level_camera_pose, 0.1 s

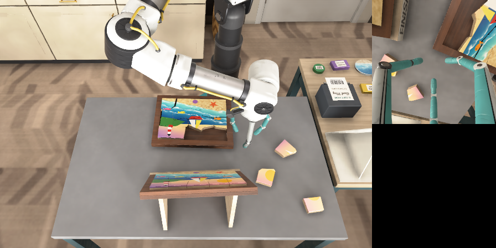R 192 851 525, 0 100 1, 18 -1 98, 63, tips 0 -38 199, 33 19 199, -33 19 200. Base. Camera 1734, -1 83 56, 100 2 0
R548713381500600501518499598063t500500500i500500500m500500500 B500500500

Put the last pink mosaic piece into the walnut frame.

R563713378500600500509500600064t500499500
